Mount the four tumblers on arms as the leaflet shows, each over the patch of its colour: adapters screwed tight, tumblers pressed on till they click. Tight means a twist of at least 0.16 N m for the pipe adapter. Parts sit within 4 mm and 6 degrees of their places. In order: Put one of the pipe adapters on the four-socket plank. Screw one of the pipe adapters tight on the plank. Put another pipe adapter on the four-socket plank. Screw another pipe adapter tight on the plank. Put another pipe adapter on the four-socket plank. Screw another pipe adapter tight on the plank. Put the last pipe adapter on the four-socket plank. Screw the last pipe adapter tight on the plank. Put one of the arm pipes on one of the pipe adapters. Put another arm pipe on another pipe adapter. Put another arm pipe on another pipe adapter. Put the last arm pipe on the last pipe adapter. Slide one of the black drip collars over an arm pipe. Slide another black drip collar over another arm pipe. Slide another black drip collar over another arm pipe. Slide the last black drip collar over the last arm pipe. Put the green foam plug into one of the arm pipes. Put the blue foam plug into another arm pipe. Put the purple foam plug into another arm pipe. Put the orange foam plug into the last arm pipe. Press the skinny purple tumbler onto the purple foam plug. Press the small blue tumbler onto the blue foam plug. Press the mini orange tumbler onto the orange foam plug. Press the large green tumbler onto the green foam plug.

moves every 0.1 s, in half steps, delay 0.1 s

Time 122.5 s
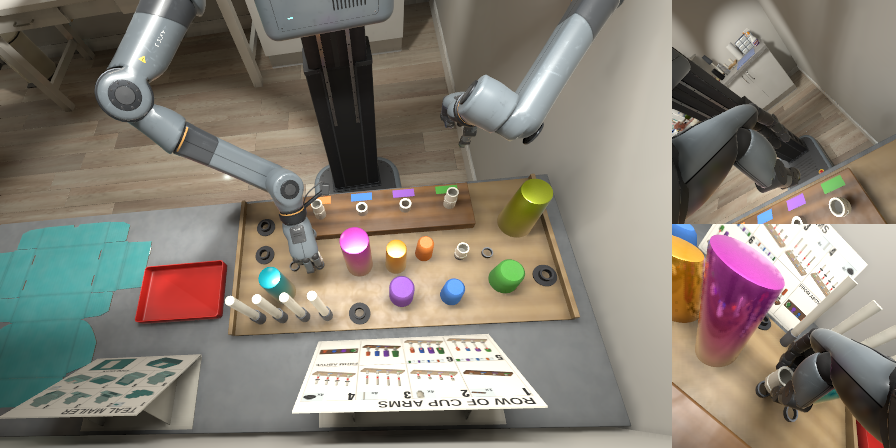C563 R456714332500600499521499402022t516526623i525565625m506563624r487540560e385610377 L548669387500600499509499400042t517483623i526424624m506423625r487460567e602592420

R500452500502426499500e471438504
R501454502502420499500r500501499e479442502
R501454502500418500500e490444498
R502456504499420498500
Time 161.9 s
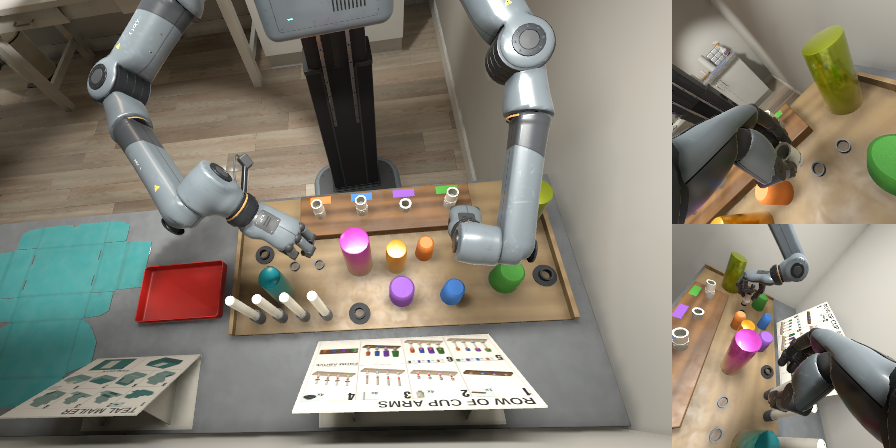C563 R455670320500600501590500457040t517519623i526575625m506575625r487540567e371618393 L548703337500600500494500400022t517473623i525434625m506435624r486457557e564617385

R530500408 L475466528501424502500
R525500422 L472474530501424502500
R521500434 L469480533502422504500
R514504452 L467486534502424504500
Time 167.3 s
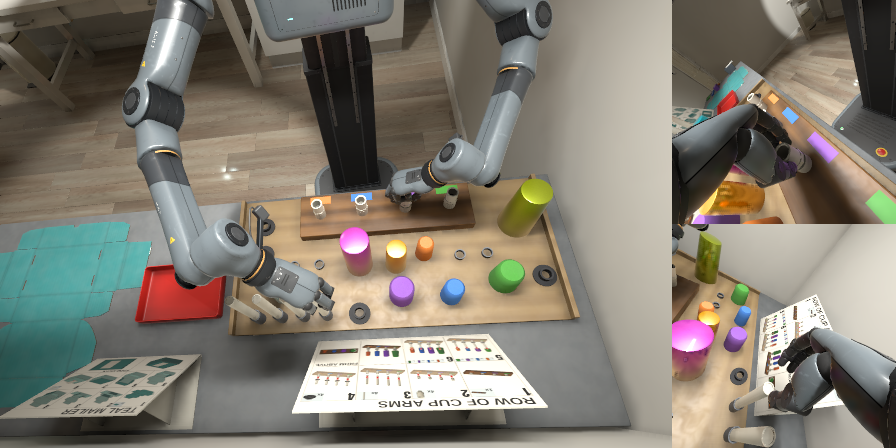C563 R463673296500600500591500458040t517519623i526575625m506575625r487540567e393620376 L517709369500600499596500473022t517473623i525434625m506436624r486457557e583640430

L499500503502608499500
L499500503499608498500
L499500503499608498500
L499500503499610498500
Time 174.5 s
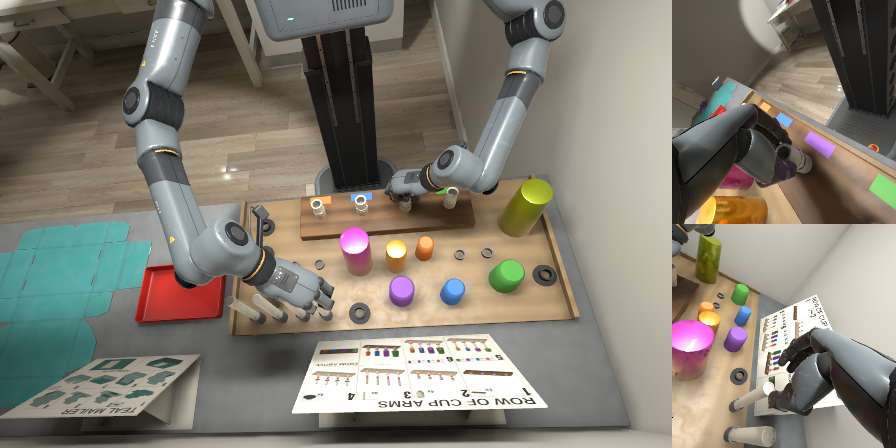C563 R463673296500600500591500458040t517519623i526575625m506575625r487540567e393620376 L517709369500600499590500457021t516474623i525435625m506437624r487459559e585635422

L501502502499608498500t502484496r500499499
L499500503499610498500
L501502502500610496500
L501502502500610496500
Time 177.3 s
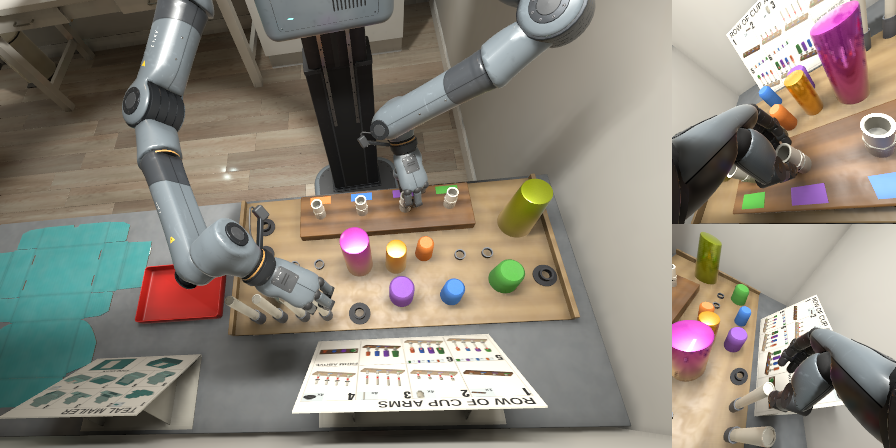C563 R463673296500600500591500458040t517519623i526575625m506575625r487540567e393620376 L518709369500600500463500593025t516475624i525433625m506434625r487458557e571598382

L501500502500426500500t500507500i501492500m500491500r500501503
L500500500500414500500i501492499m500490499r500501505
L500500500500404500500r500501505
L500500500500398500500i500498500m500497500r500501506
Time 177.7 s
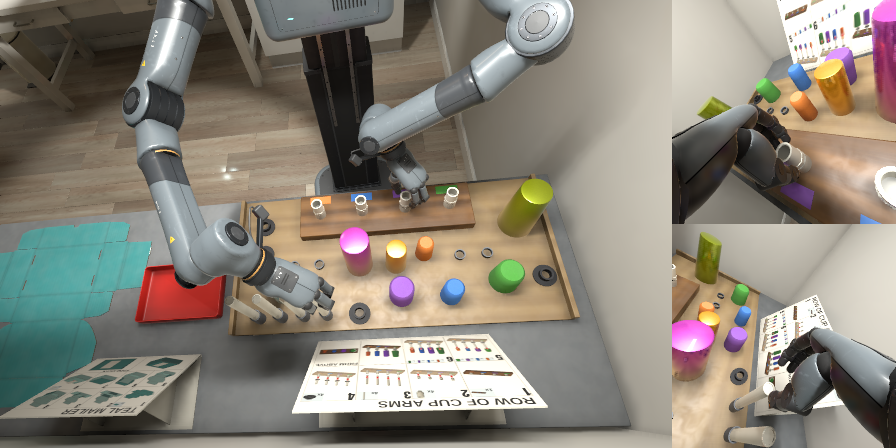C563 R463673296500600500591500458040t517519623i526575625m506575625r487540567e393620376 L518709370500600500422500562038t517481624i526426625m506427625r487459560e568607383

L500500500500398500500
L500502500501396502500r500500503
L499502503501398502500r500500502
L501500502501398502500
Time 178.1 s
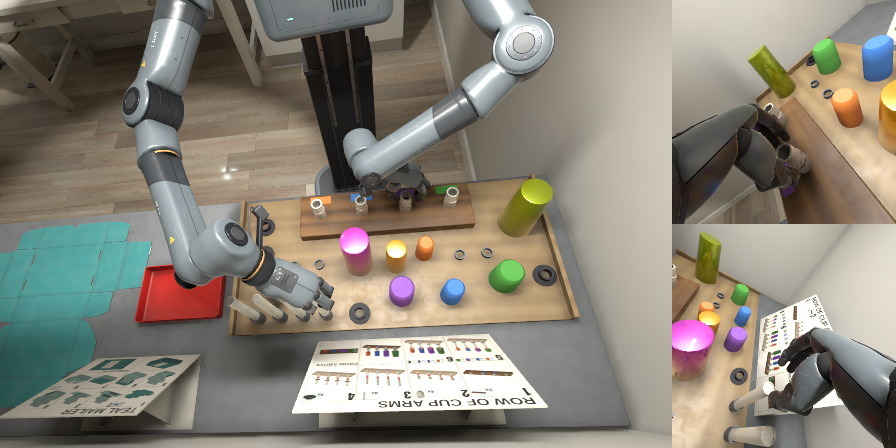C563 R463673296500600500591500458040t517519623i526575625m506575625r487540567e393620376 L518709370500600500401500490043t516483624i526424625m506424625r487460566e565618386

L500500500500400500500t500499500
L502500499500400500500
L500500500499398503500
L500500500499396503500e527532541
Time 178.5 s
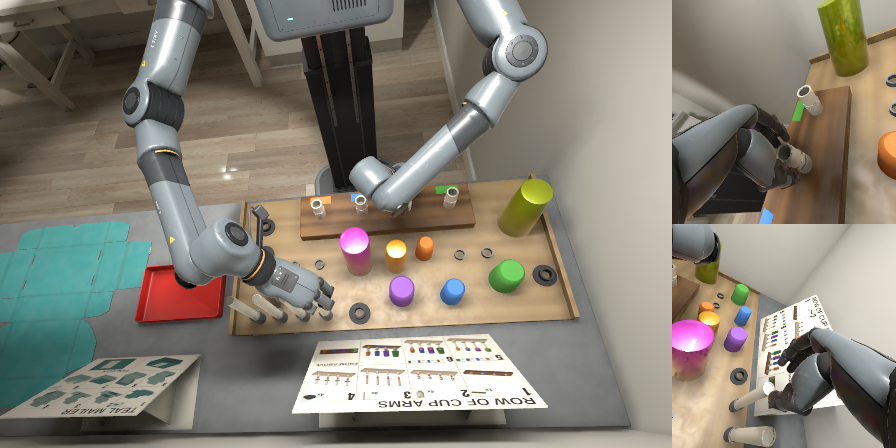C563 R463673296500600500591500458040t517519623i526575625m506575625r487540567e393620376 L518709370500600500435500424042t517483624i526424625m506424625r487460567e566626391

L500500500501396502500
L502502499500398500500
L502500499498398501500
L500500500498398501500
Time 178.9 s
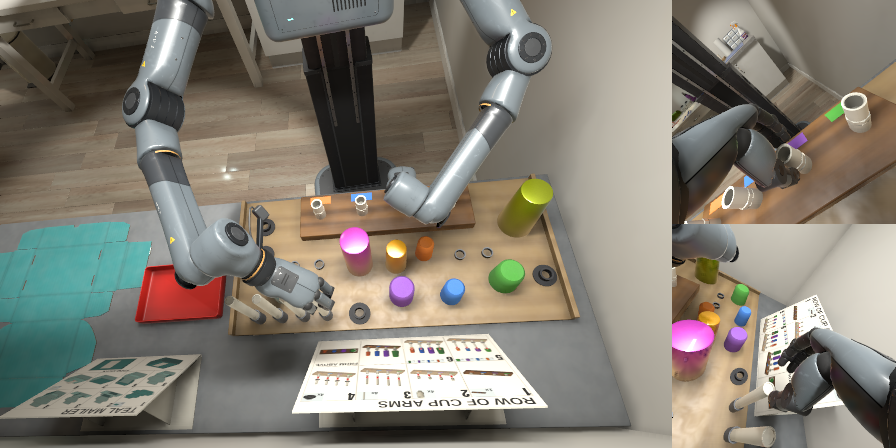C563 R463673296500600500591500458040t517519623i526575625m506575625r487540567e393620376 L517709370500600500508500400042t517482624i526424625m506424625r487460567e572632400

L500500500499398503500
L502500499499398503500
L502500499498398501500e543512588
L500500500498398501500
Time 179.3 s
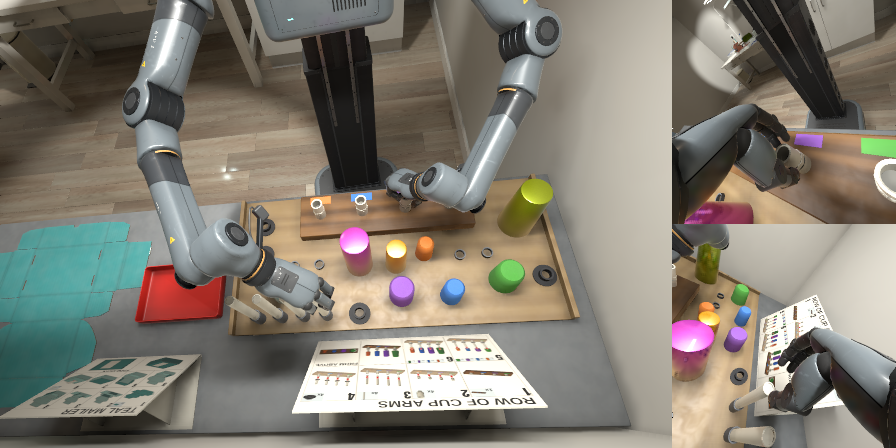C563 R463673296500600500591500458040t517519623i526575625m506575625r487540567e393620376 L517709370500600501575500434042t517482624i526424625m506424625r487460567e582635415

L500500500496396502500
L500500500496400502500
L498498501498412501500
L497498499498430501500
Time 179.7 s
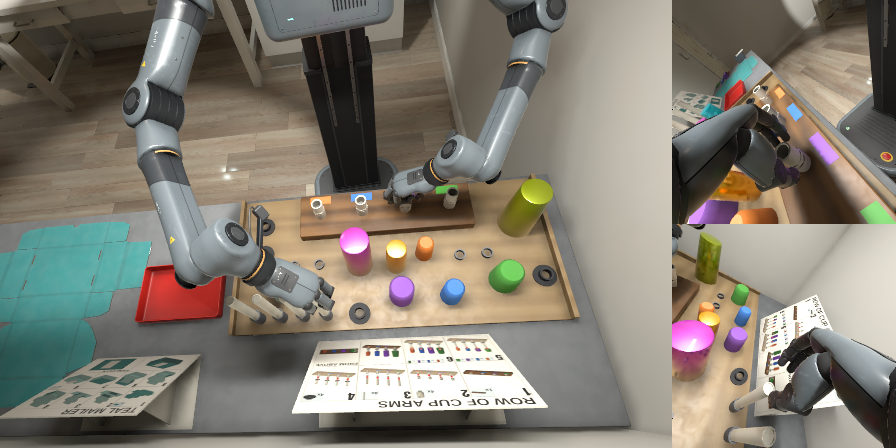C563 R463673296500600500591500458040t517519623i526575625m506575625r487540567e393620376 L518709369500600501600500504042t517482624i526424625m506424625r487460567e589635434

L497498499496458502500
hold
L498500501
hold
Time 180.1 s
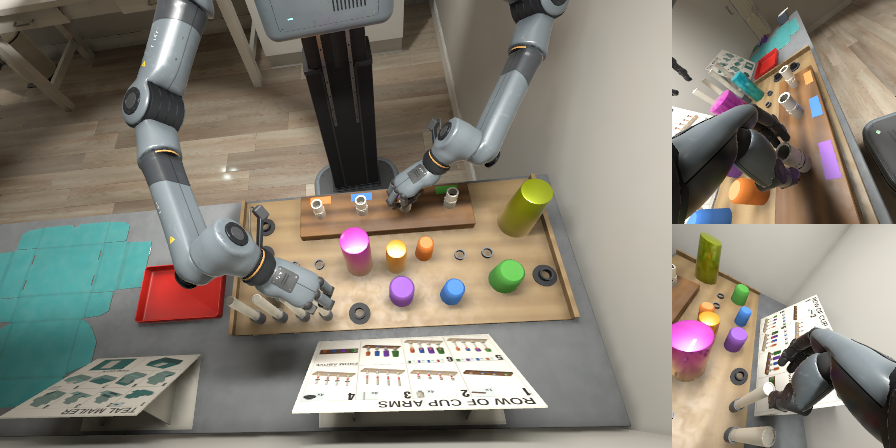C563 R463673296500600500591500458040t517519623i526575625m506575625r487540567e393620376 L517709369500600500593500538042t517482624i526424625m506424625r487460567e592634440

Lt500497500i500504500m500503500
Lt500491500i499509500m500509500
Lt500488500i499513500m500512500
Lt500488500i499513500m500512500
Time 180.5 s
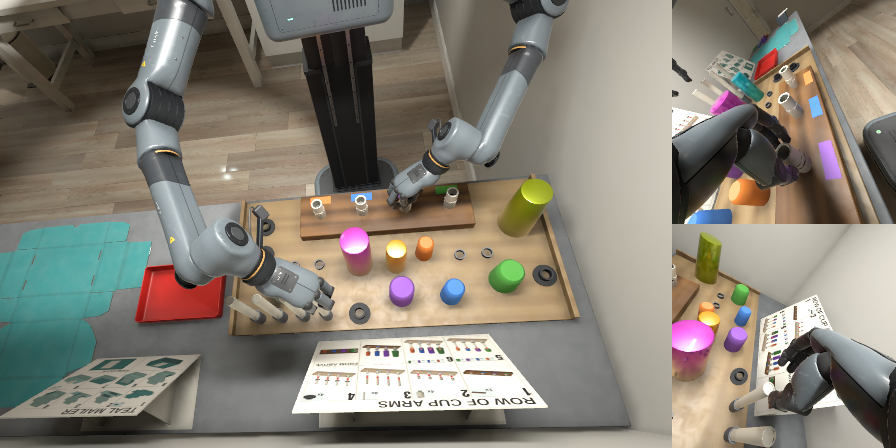C563 R463673296500600500591500458040t517519623i526575625m506575625r487540567e393620376 L517709369500600500593500537030t517477624i526430625m506430625r487460567e592634440

L498502501t500499500i500504500m500506500
L500502500501500497500t501498499i500505498m500501499
L500502500501504497500t502491497i499507497m500502498r500500499
L500502500500520500500t502485496i499509498m500505498r500500497
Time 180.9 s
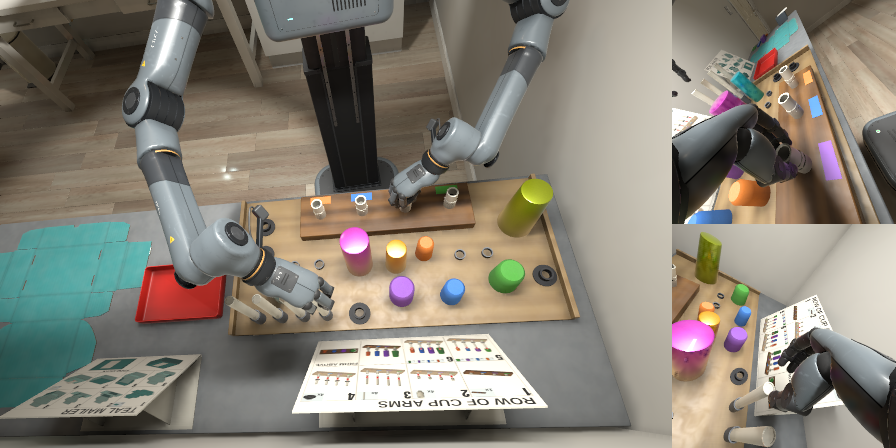C563 R463673296500600500591500458040t517519623i526575625m506575625r487540567e393620376 L517709369501600500593499537024t516475624i525434625m506436625r487460567e591634440

L501500502500538500500t502482495i499511497m500507497
L501500502500562500500r500500497
L500502500502582499500m500506498r500500497
L501502502502594499500r500500497
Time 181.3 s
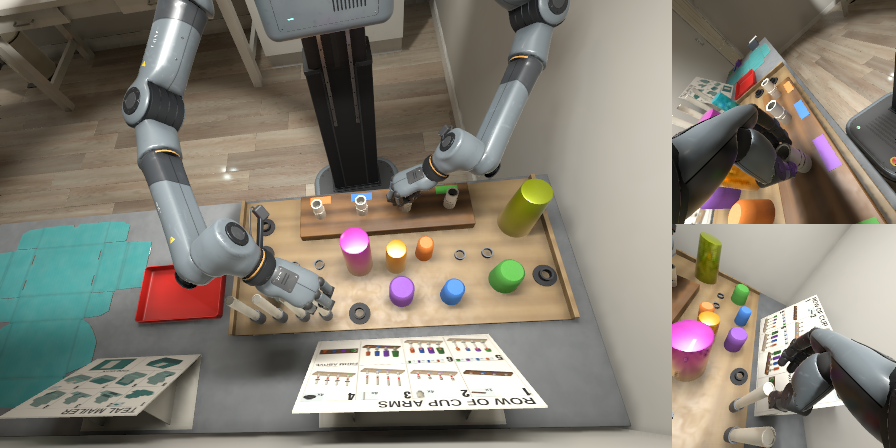C563 R463673296500600500591500458040t517519623i526575625m506575625r487540567e393620376 L517709369500600499600500502021t517474623i525435625m506437624r487460563e590634435

L499500503501602497500r500500497
L499500503501604497500
L499500503502606499500r500499497
L499500503500606500500
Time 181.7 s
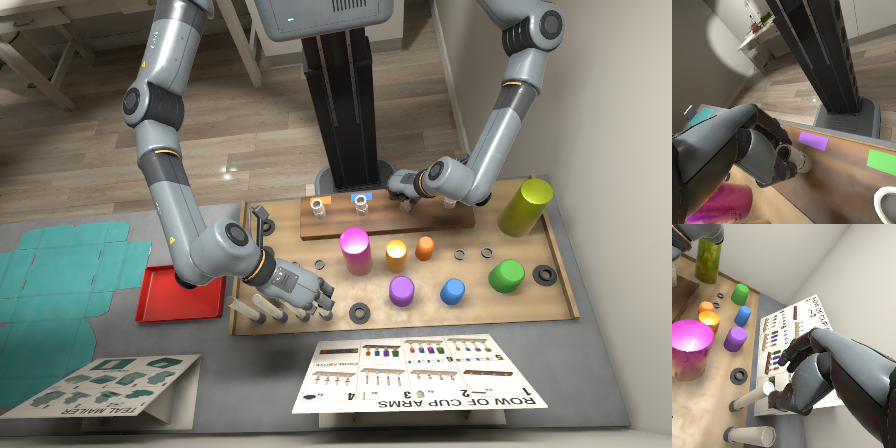C563 R463673296500600500591500458040t517519623i526575625m506575625r487540567e393620376 L517709370500600500574500433021t516474623i525435625m506437624r487460560e583635417

L499500503499606498500
L501500502499606498500r500499499e451488436
L501500502501606497500
L501500502499606498500
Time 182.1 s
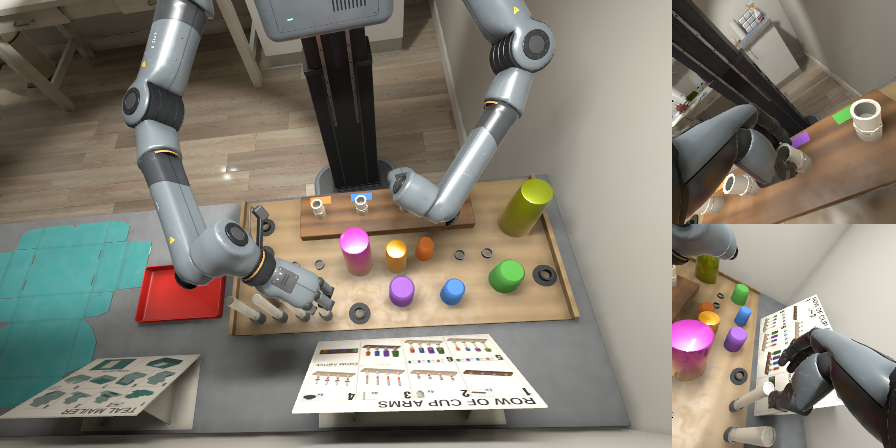C563 R463673296500600500591500458040t517519623i526575625m506575625r487540567e393620376 L518709370500600500505500400021t517474623i525435625m506437624r487458557e573632401

L501500502499606498500
L501500502499606498500
L501500502499604498500
L499500503499604498500
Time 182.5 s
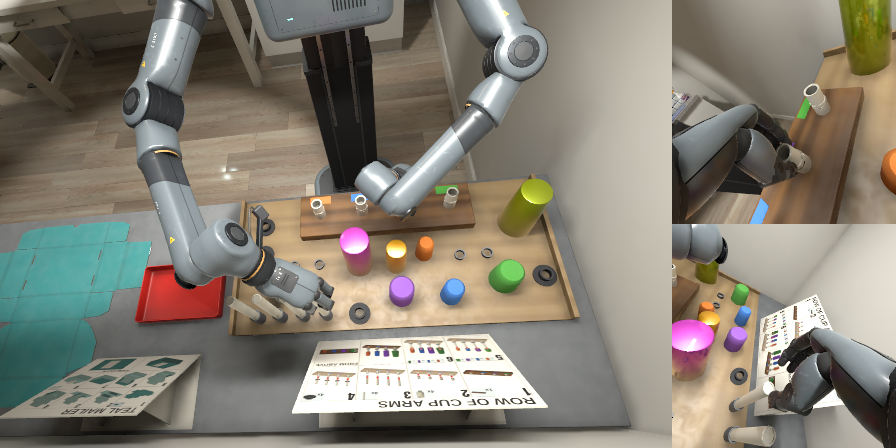C563 R463673296500600500591500458040t517519623i526575625m506575625r487540567e393620376 L518709370500600500432500427021t517474623i525435625m506437624r487458557e566627392

L501500502502606499500
L500500500502604499500
L498500501500604500500t500483496r500499499
L498500501500606500500
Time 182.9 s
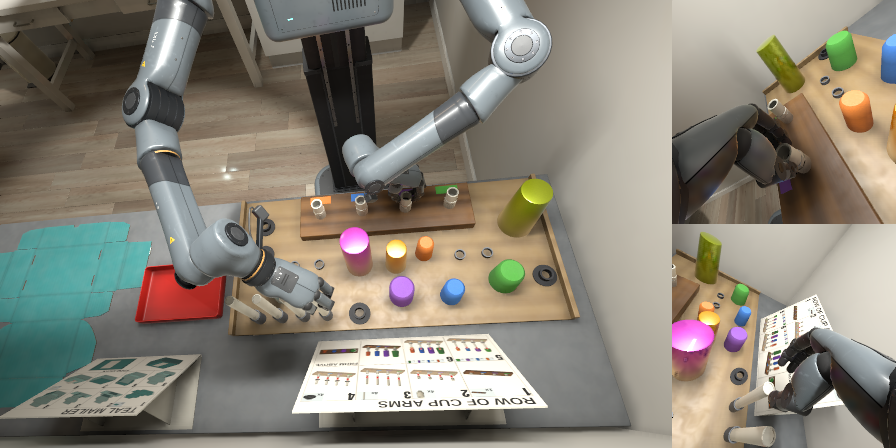C563 R463673296500600500591500458040t517519623i526575625m506575625r487540567e393620376 L518709370500600500400500496021t517474623i525435625m506437624r487458557e565619386

L498500501500606500500
L498500501500604500500e518450492
L498500501500602500500
L499500503500590500500
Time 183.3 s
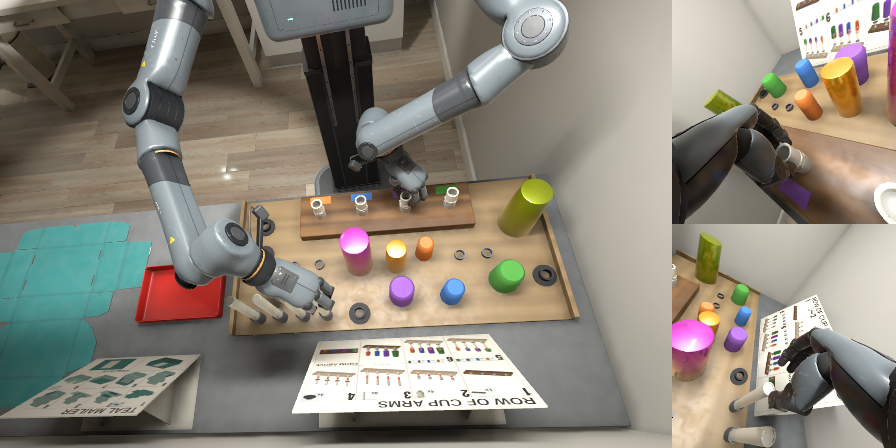C563 R463673296500600500591500458040t517519623i526575625m506575625r487540567e393620376 L518709369500600500427500568021t516474624i525435625m506437624r486457556e567608383

L499500503500574500500
L499500503500542500500
hold
hold
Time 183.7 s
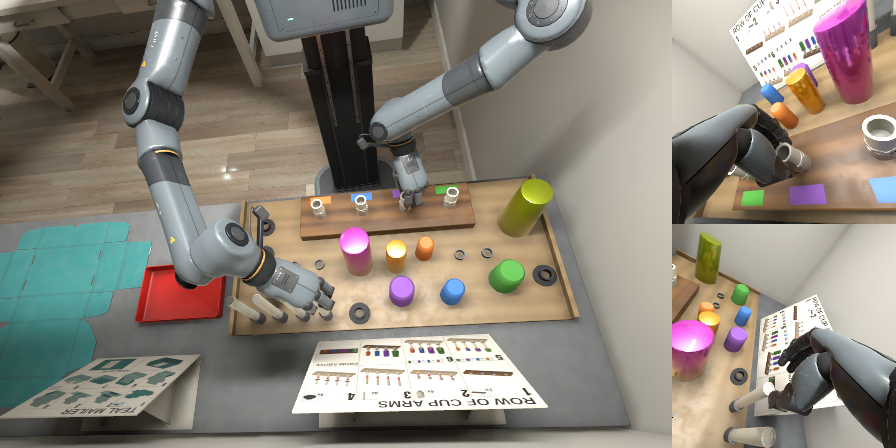C563 R463673296500600500591500458040t517519623i526575625m506575625r487540567e393620376 L518709369500600500463501593021t516473624i525435625m506436625r486457556e571599382

L499500503500492500500t501488497i499509498m500505498
L499500503500486500500t500496499i500503499m500502499
L499500503501480502500t500501500i500499500m500499500
L498500501501472502500t500501500i500499500
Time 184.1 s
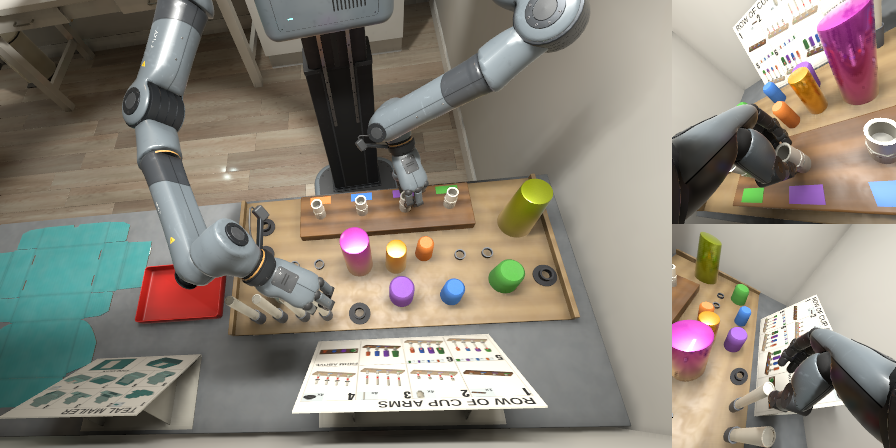C563 R463673296500600500591500458040t517519623i526575625m506575625r487540567e393620376 L518709370501600500458501591023t515474623i525433625m506435625r486457556e570599382

L498500501500456500500t501502500i500499500m500499500
L501502502500442500500t501503500i500498500m500499500
L501500502500426500500t501505500i501494500m500494500r500501502
L500500500500414500500t500508500i501490499m500490499r500501505
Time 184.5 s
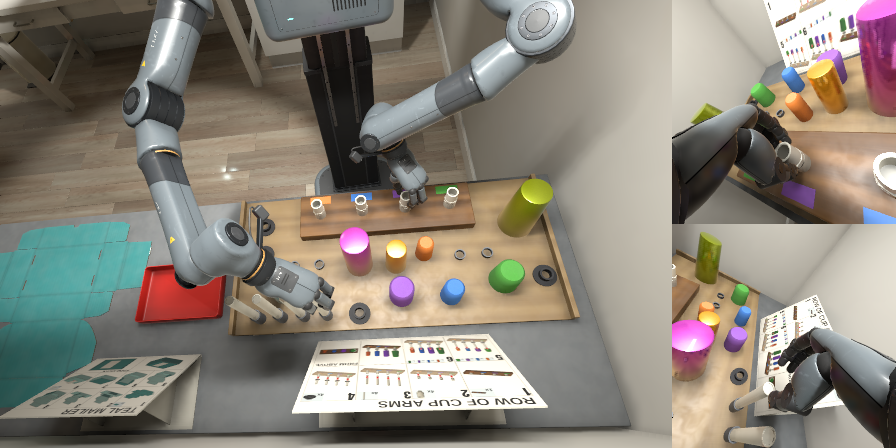C563 R463673296500600500591500458040t517519623i526575625m506575625r487540567e393620376 L518710370500600500428500570028t516477624i526431626m506433625r486457556e569605383

L500500500500404500500t500505500i501493499r500501505
L500500500501396502500i500497499m500496500r500501505
L500500500501396502500r500501505
L500502500500396500500i500501500r500501504
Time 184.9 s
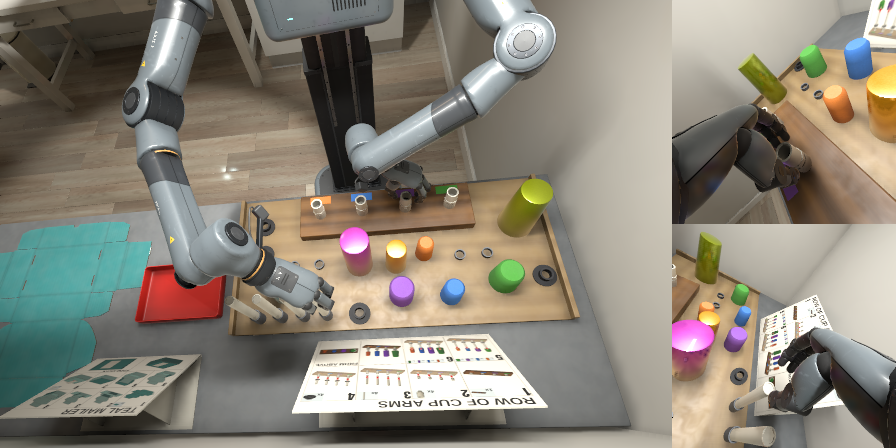C563 R463673296500600500591500458040t517519623i526575625m506575625r487540567e393620376 L518709370500600500400500504042t516482624i526423624m506424624r487459563e565616385

L500502500500394500500t501500500r500501503
L500500500498396501500e503524516
L500500500498394501500
L500500500499396503500
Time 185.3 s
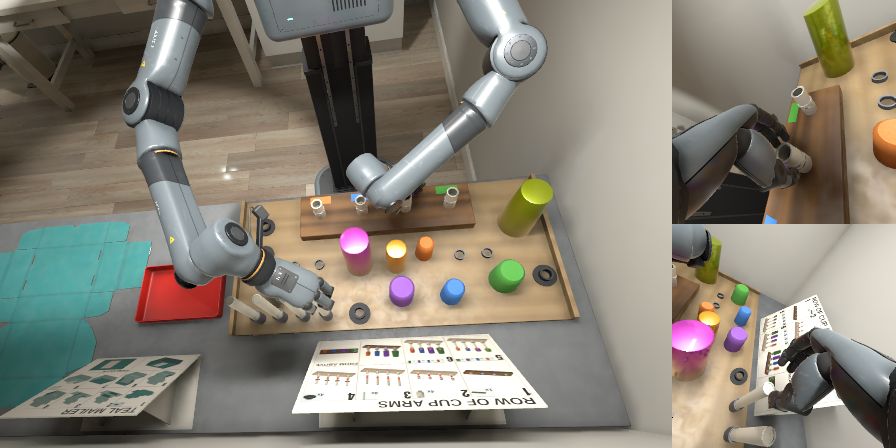C563 R463673296500600500591500458040t517519623i526575625m506575625r487540567e393620376 L518709370501600500427500432042t517482624i526424624m506424625r487460566e565624389

L502500499501394502500
L502500499501394502500
L502500499498394501500
L502500499498394501500
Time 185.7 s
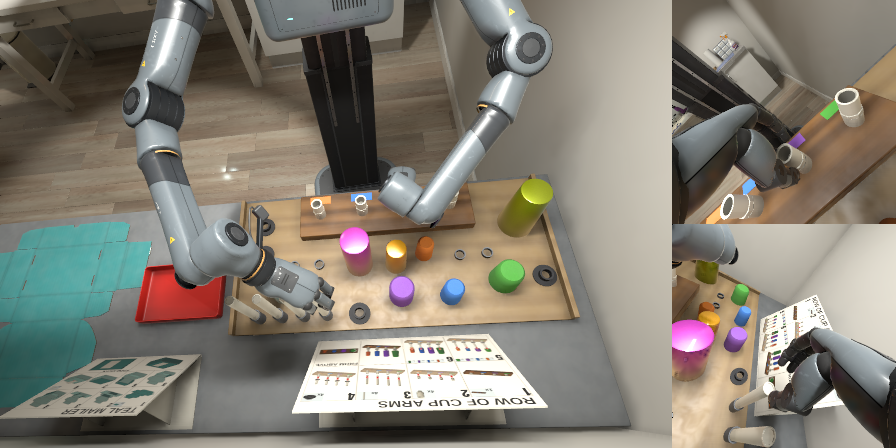C563 R463673296500600500591500458040t517519623i526575625m506575625r487540567e393620376 L517709370500600501498501400042t517482624i526424624m506424625r487460567e570629396

L500500500498396501500
L500502500498394501500
L502500499498394501500
L502500499496394502500
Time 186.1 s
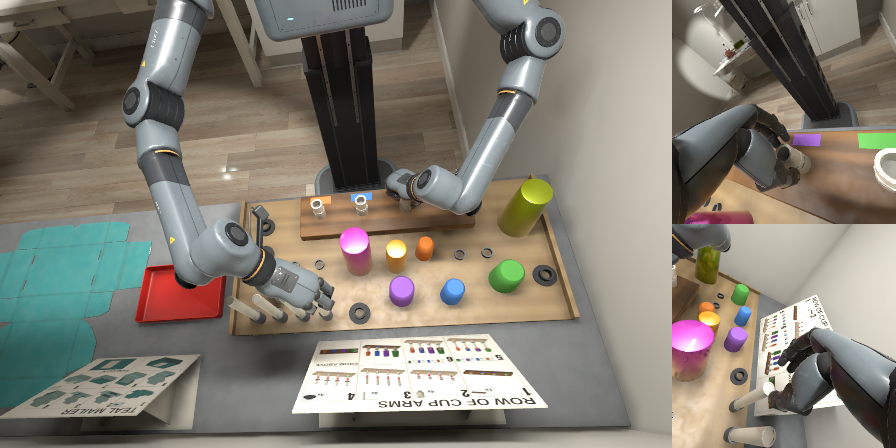C563 R463673296500600500591500458040t517519623i526575625m506575625r487540567e393620376 L517710370501600501570500428042t517482624i526424624m506424625r487460567e580632409

L500500500496396502500e543506595
L500500500496394502500
L500500500496394502500
L500498500496398502500e526488576
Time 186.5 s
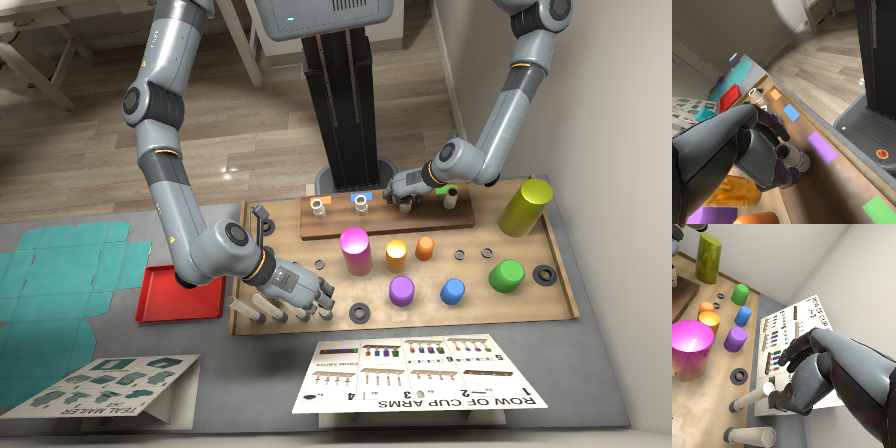C563 R463673296500600500591500458040t517519623i526575625m506575625r487540567e393620376 L518710369501600501600499499042t517482624i526424624m506424625r487460567e589633428

L498498501496410502500
L496498502496428502500
L496498500496460502500
L497498499498486501500
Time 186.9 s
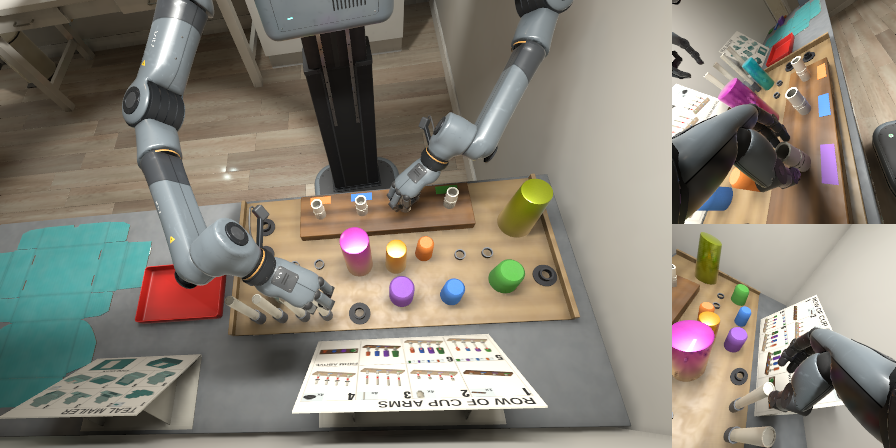C563 R463673296500600500591500458040t517519623i526575625m506575625r487540567e393620376 L517710369500600500582500557042t517482624i526424624m506424625r487460567e593631440

hold
hold
Lt500497500i500502500m500503500
L499498503t500492500i499508500m500509500
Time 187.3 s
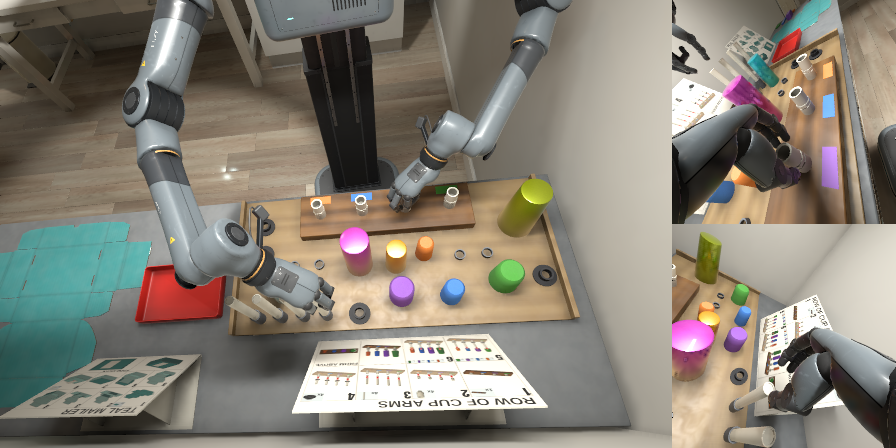C563 R463673296500600500591500458040t517519623i526575625m506575625r487540567e393620376 L517709369500600500581500559042t517482624i526424624m506424625r487460567e593631441

Lt500488500i499511500m500512500
L500502500t500489500i499512500m500512500
Lm500506500
L500502500500502500500t500497499i500501499m500501499
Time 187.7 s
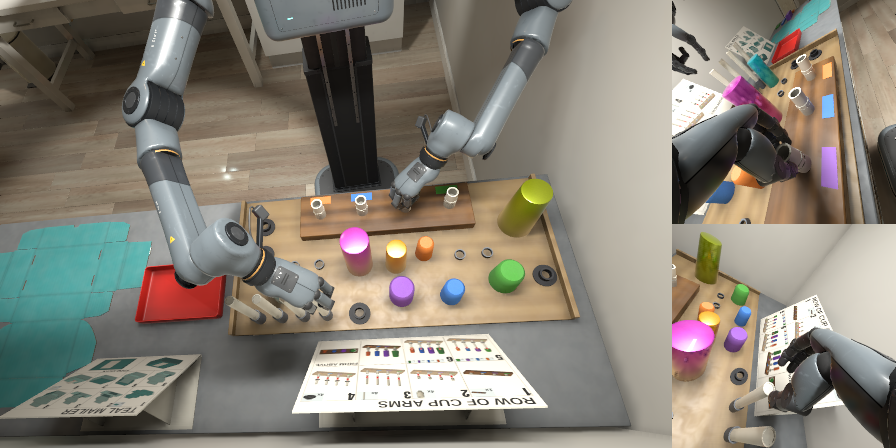C563 R463673296500600500591500458040t517519623i526575625m506575625r487540567e393620376 L517709369500600500581500558023t517475624i525434625m506436625r487460567e593631442

L502502499500518500500t501488496i500504498m500504497r500499498
L502502499500540500500t502480494i499508497m500508496r500500497
L500502500499564498500t502479493i499510497m500509496r500500497
L498502501499580498500i499512497m500510496r500500497
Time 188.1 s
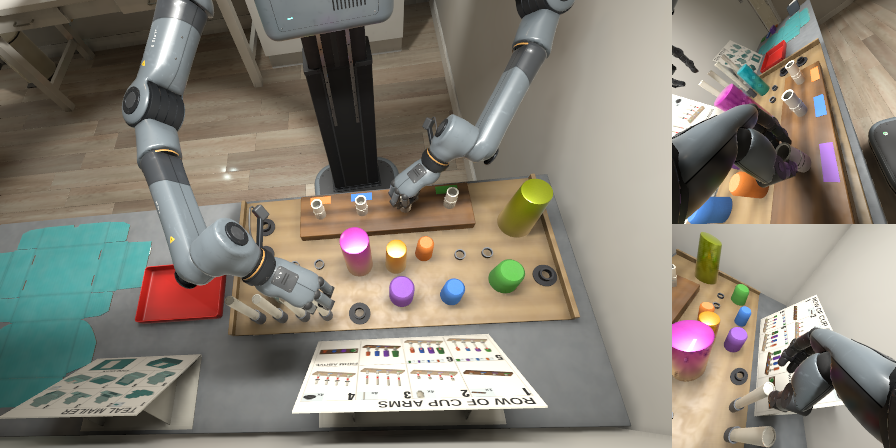C563 R463673296500600500591500458040t517519623i526575625m506575625r487540567e393620376 L517710369500600500591500541021t517473623i525433625m506436624r487460564e593630439

L498500501502594499500t501480494r500500497
L498500501502602499500r500500497
L498502501500606500500r500500497
L499502503499604498500
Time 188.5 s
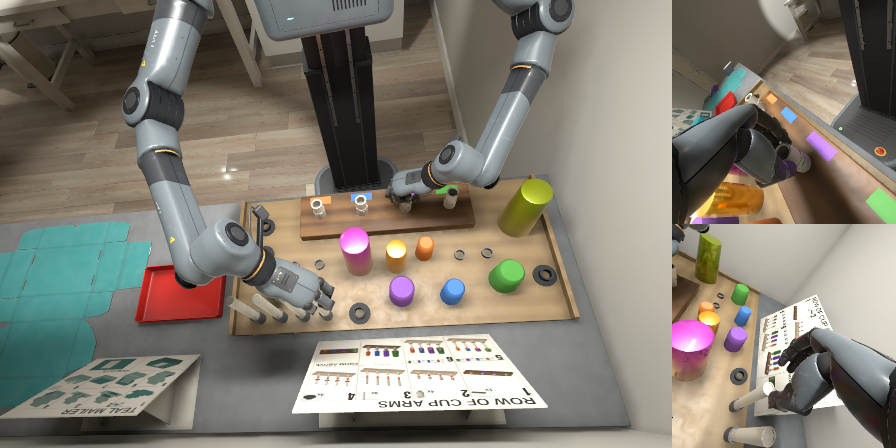C563 R463673296500600500591500458040t517519623i526575625m506575625r487540567e393620376 L517710369500600500596500472021t517473623i525434625m506436624r487460560e589632426

L499500503501606497500t502480494m500509497r500499497
L499500503501606497500
L499502503501606497500
L499502503499604498500i499510497r500499499
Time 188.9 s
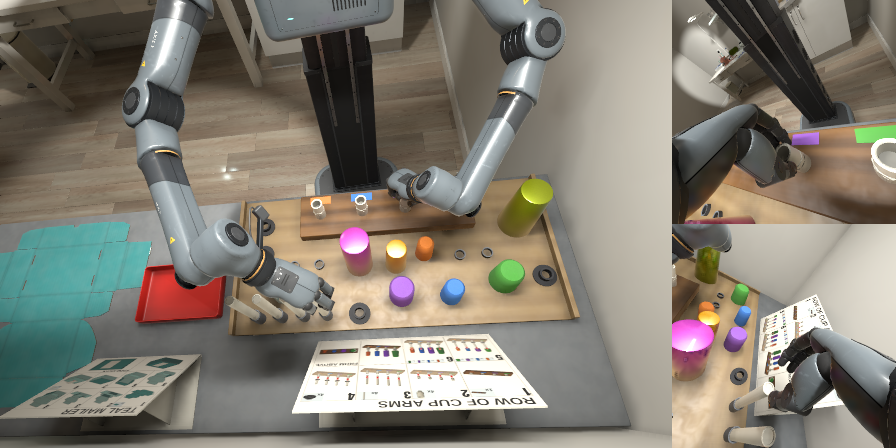C563 R463673296500600500591500458040t517519623i526575625m506575625r487540567e393620376 L518710370499600500548500412021t516473623i525435625m506437624r487459557e580632408

L500500504498604496500
L500500504498606496500
L499502503499606498500
L499502503499606498500e470482465
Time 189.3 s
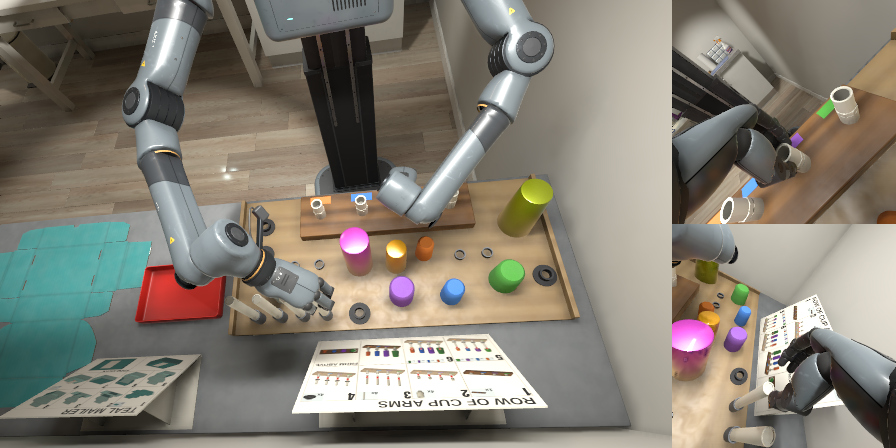C563 R463673296500600500591500458040t517519623i526575625m506575625r487540567e393620376 L518710370500600500473500404021t517473623i525435624m506437624r487458557e570628395

L500500504499604498500
L499500503499604498500
L501502502499594498500
L499502503499584498500
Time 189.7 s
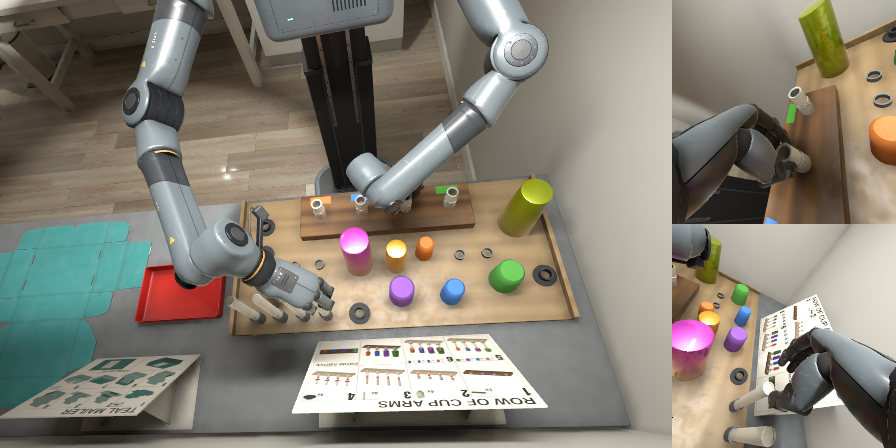C563 R463673296500600500591500458040t517519623i526575625m506575625r487540567e393620376 L518710370500600500414500449021t517473623i525435624m506437624r487458557e565623388

L499500503498568501500
L501500502498552501500
L501502502500528500500
hold
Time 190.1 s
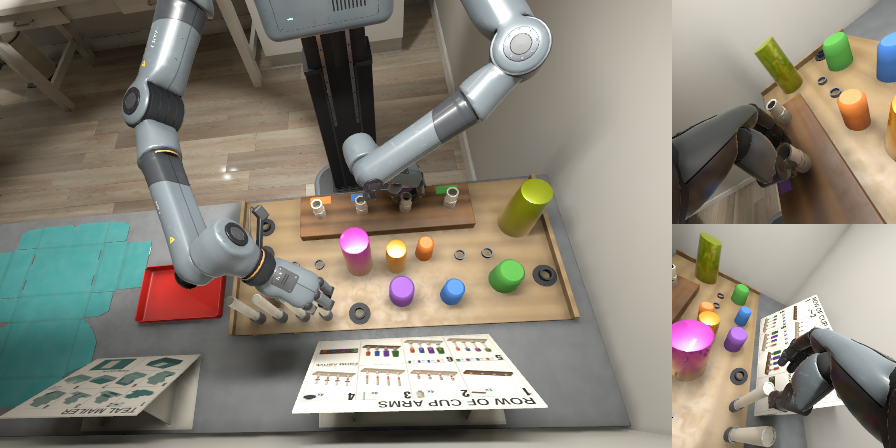C563 R463673296500600500591500458040t517519623i526575625m506575625r487540567e393620376 L518710370500600500400500492021t519473624i525434625m506438624r487458557e564617385

hold
L497500499500514500500t499476492i499512496r500499500
L497500497500526500500t499474491i499513496m500509496
L497500497498530501500i499514496
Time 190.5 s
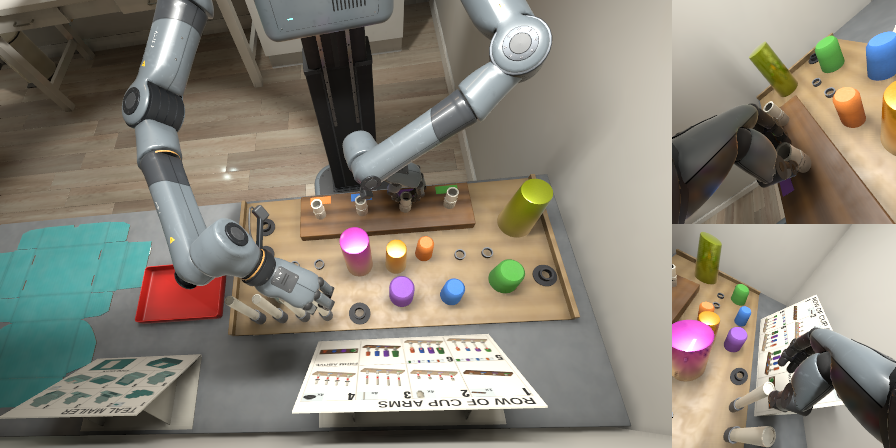C563 R463673296500600500591500458040t517519623i526575625m506575625r487540567e393620376 L518710370501600500400501500021t519473623i525434625m506437624r486457556e564616384

L497500497498532501500m500510496
L498500496500532500500
L498500496500530500500t498476492
L498500496498520501500
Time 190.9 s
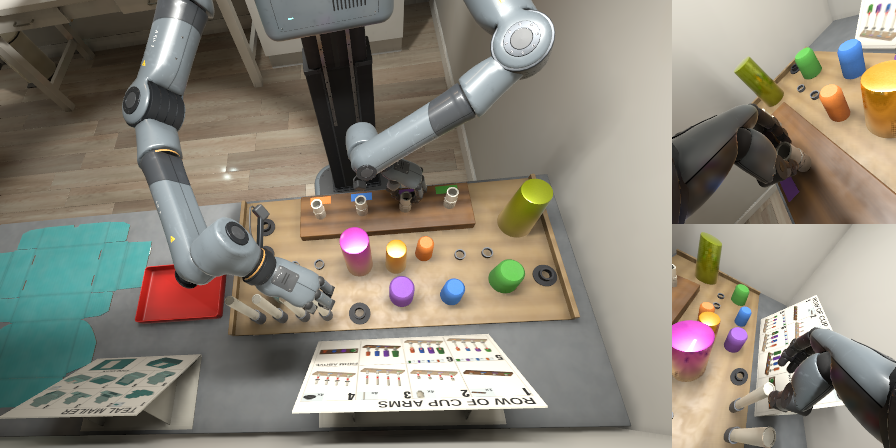C563 R463673296500600500591500458040t517519623i526575625m506575625r487540567e393620376 L518710370501600500402501521020t519472623i525433625m506437624r486457557e564613383

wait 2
Lt498482495i499512497m500508497
Lt499494499i500504499m500503499
Lt500501500i500499500m500499500
Lt500501500i500499500
Lt500501500i500498500m500498500
